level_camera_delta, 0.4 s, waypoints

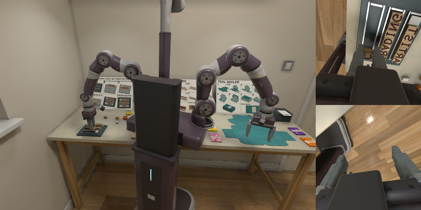R 548 527 765, 0 100 1, 90 0 -44, 94. L -446 609 991, 0 100 0, 7 0 100, 21. Base. Camera 674, 0 41 91, 100 -1 0

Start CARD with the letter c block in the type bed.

R500500500 L500523500500500500495 B500500500
